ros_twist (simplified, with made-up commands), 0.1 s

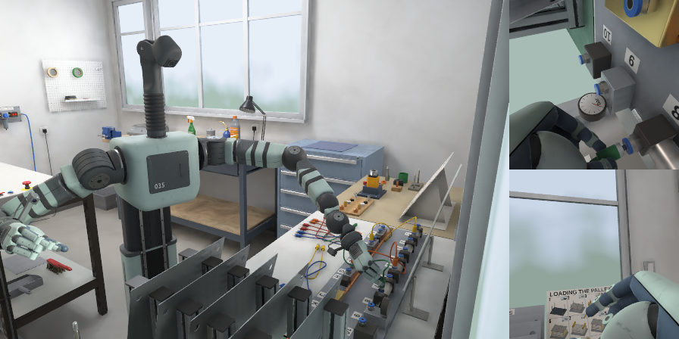R 447 -388 320, 57 72 -41, 81 -38 46, 17, tips 13 19 105, 13 60 105, 5 37 62, -8 34 55. L 710 330 88, 64 43 -64, -58 82 -2, 2, tips 13 -29 104, 13 -50 105, 6 -38 52, -9 -37 47. Base. Camera 1168 -483 632, -75 61 -25, 63 78 -1

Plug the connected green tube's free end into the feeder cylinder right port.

right_twist: {linear: {x: 0.000, y: 0.000, z: 0.000}, angular: {x: 0.00, y: 0.00, z: 0.00}}
right_gripper: {position: 0.017}
right_thumb: {thumb_x: 0.000, thumb_y: 0.000, thumb_z: 0.000}
right_index: {index_x: 0.000, index_y: 0.000, index_z: 0.000}
right_middle: {middle_x: 0.000, middle_y: 0.000, middle_z: 0.000}
right_ring: {ring_x: 0.000, ring_y: 0.000, ring_z: 0.000}
left_twist: {linear: {x: 0.000, y: 0.000, z: 0.000}, angular: {x: 0.00, y: 0.00, z: 0.00}}
left_gripper: {position: 0.000}
left_thumb: {thumb_x: 0.000, thumb_y: 0.000, thumb_z: 0.000}
left_index: {index_x: 0.000, index_y: 0.000, index_z: 0.000}
left_middle: {middle_x: 0.000, middle_y: 0.000, middle_z: 0.000}
left_ring: {ring_x: 0.000, ring_y: 0.000, ring_z: 0.000}
cmd_vel: {linear: {x: 0.000, y: 0.000}, angular: {z: 0.00}}
